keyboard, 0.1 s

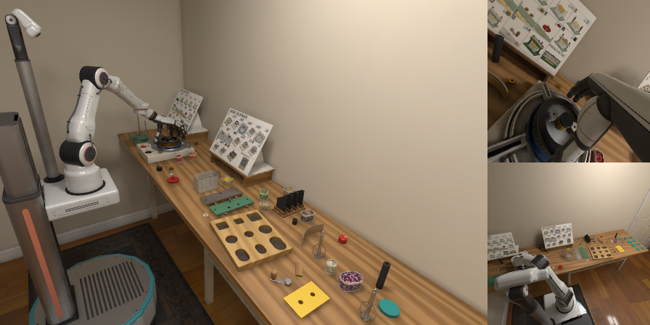R -473 640 1783, 17 98 11, 81 -20 56, 136, tips 22 -37 164, 31 131 178, 4 130 178, -18 165 163, -40 162 135. Base. Camera 748, 2 41 91, 100 -5 0

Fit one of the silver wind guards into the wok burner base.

> r7 x1 thumb 0 -4 -4 index 0 9 -5 middle 0 11 -5 ring 0 5 -5 little -1 4 -5
